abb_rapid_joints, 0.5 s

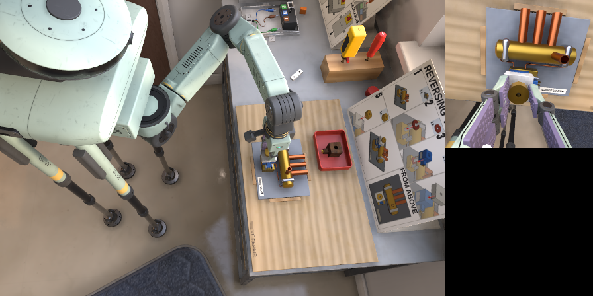R joints -63 107 63 121 61 102 95, 581 -14 105, 1 0 -100, 34 -94 0, 27. Torso joints 558. Base. Camera 510 -438 1053, -7 39 -92, 98 17 0
MoveAbsJ [-63.4,107.0,63.2,121.5,61.2,102.3,94.6], vmax, fine, tool0;
g_MoveTo 27.1;
Set_torso [557.9];
Set_base [0.0,0.0,0.0];

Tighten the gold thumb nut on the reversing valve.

MoveAbsJ [-62.8,105.7,62.4,121.7,61.8,103.5,116.4], vmax, fine, tool0;
g_MoveTo 21.4;
Set_base [0.0,0.1,0.0];
